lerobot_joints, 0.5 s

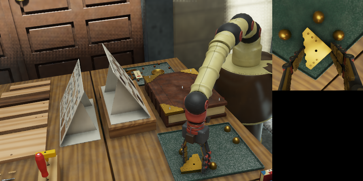R joints -35 64 10 39 0 66 8, 713 475 890, 0 0 -100, -45 90 0, 75. Torso joints 255. Base. Camera 1263 1250 1720, -34 -82 -46, -91 42 -7
{"j1.pos": -34.8, "j2.pos": 64.4, "j3.pos": 10.5, "j4.pos": 38.7, "j5.pos": 0.1, "j6.pos": 66.2, "j7.pos": 8.3, "grip.pos": 57, "t1.pos": 255.0, "forward.pos": 0.0, "left.pos": 0.0, "turn_left.pos": 0.0}

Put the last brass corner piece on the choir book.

{"j1.pos": -34.8, "j2.pos": 62.5, "j3.pos": 10.0, "j4.pos": 39.4, "j5.pos": 0.1, "j6.pos": 67.9, "j7.pos": 8.3, "grip.pos": 52, "t1.pos": 255.0, "forward.pos": 0.2, "left.pos": 0.0, "turn_left.pos": 0.0}
